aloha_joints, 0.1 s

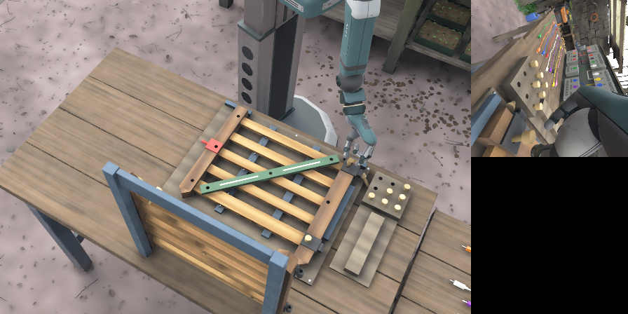R joints 33 52 118 -41 -43, 517 -310 106, 8 -54 -84, 100 0 9, 15, tips 15 26 125, 15 68 125, 6 43 74. Torso joints 797. Base. Camera 846 -1114 1397, -38 37 -85, 70 72 0
[0.574, 0.903, 2.058, -0.724, -0.748, 0.15, 0.015, 0.026, 0.125, 0.015, 0.068, 0.125, 0.006, 0.043, 0.074, 0.797, 0.000, 0.000, 0.000]

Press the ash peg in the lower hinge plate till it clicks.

[0.584, 0.891, 2.032, -0.651, -0.625, 0.15, 0.016, 0.026, 0.125, 0.015, 0.068, 0.125, 0.006, 0.043, 0.075, 0.797, 0.000, 0.000, 0.000]
